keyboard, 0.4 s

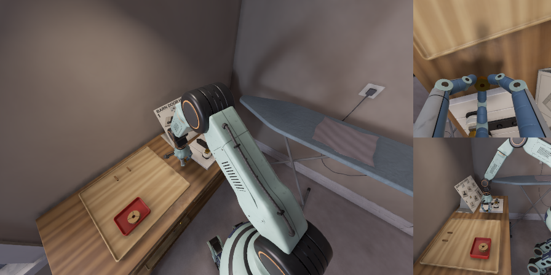R -136 724 446, 0 100 1, -5 -1 100, 24, tips 0 -20 146, 17 10 147, -17 10 146. Base. Camera 790, 0 75 66, 100 0 0

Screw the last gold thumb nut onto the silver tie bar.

> d5 r34 w2 q13 x15 index 1 -1 -1 middle 0 1 -1
